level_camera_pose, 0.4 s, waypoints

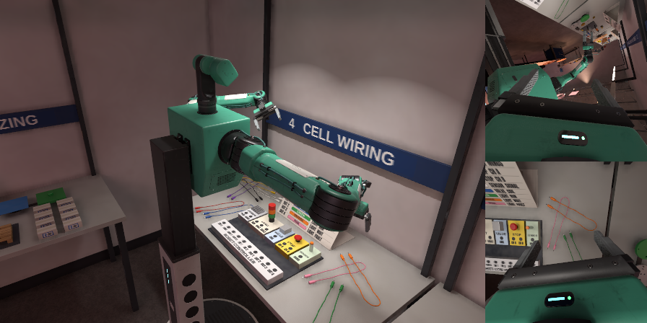R 428 751 1060, 24 94 25, 72 0 -69, 110. L 131 512 1595, 17 38 -91, 87 -49 -4, 110. Base. Camera 1089, 0 42 91, 100 1 0
R607688515524594525572500431110 L533628649517538409587451496110 B500500500

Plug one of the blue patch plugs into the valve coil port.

L534637659562495422578510561110
